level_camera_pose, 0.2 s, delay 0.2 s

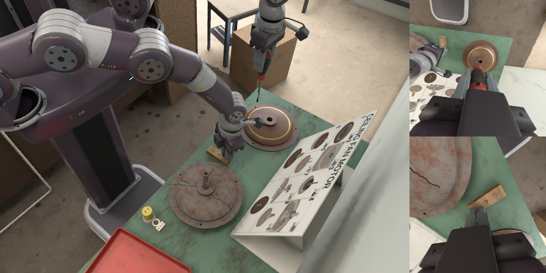R 72 832 554, 0 100 0, -44 0 90, 8. L 167 594 710, 0 100 0, 67 0 74, 33. Base. Camera 865, 0 80 60, 100 0 0
R518708388500600500456500590008 L542648428500600500567500574033 B500500500

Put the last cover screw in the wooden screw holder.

R518709389500600500456500590000 L542648428500600500567500574023
